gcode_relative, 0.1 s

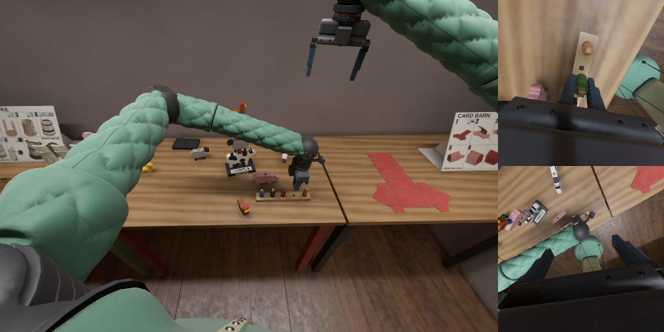R 762 -29 545, 0 0 -100, 0 -100 0, 110. L 714 -14 93, 0 0 -100, -95 -31 0, 21. Base. Camera 145 24 740, 68 21 -70, 30 -96 0

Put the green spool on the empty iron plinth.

T2 G91 G1 X0.1 Y0.7 Z6.5 A0.0 B0.0 C0.0 S0.0
